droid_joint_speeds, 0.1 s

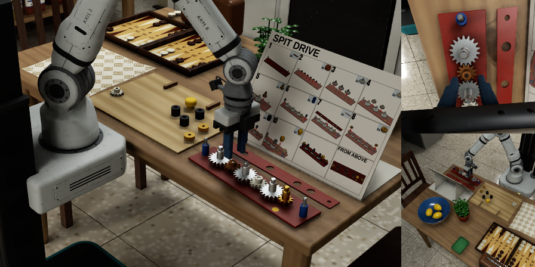R joints 59 19 122 0 39 -145, 278 -371 68, 0 0 -100, 100 -7 0, 33. Torso joints 380. Base. Camera -783 -1266 920, 63 60 -50, 70 -71 3

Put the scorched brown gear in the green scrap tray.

[0.00, 0.01, -0.01, 0.00, 0.00, 0.00, 0.70, 0.000, 0.000, 0.000, 0.00]
